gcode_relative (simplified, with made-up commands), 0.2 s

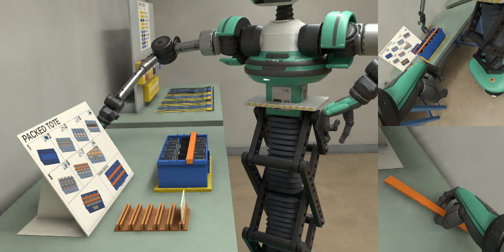R 453 -614 16, 0 0 -100, 82 -58 0, 27, tips 15 26 124, 24 68 125, 6 67 125, -10 40 66, -21 39 59. L 334 278 169, -3 -3 -100, -9 100 -3, 23, tips 15 -28 124, 24 -66 125, 6 -66 125, -10 -40 66, -21 -39 59. Base. Camera 1476 549 507, -80 -54 -25, -55 83 -4

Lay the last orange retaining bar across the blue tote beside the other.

T1 G91 G1 X-0.5 Y0.3 Z0.1 A0.1 B0.1 C0.0 S19.7
T1 M100 (thumb) 0.1 3.1 0.1
T1 M100 (index) 0.0 -2.8 0.0
T1 M100 (middle) 0.0 -3.6 0.1
